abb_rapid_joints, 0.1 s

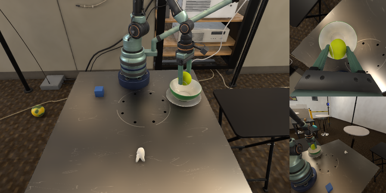R joints -56 -4 143 35 -169, 160 237 111, 6 9 -99, 71 -70 -2, 54. Camera 831 25 570, -77 3 -64, 4 100 0
MoveAbsJ [-56.0,-4.5,143.4,34.7,-169.2], vmax, fine, tool0;
g_MoveTo 53.5;

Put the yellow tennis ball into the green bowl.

MoveAbsJ [-56.2,-1.4,144.1,30.9,-168.9], vmax, fine, tool0;
g_MoveTo 51.7;
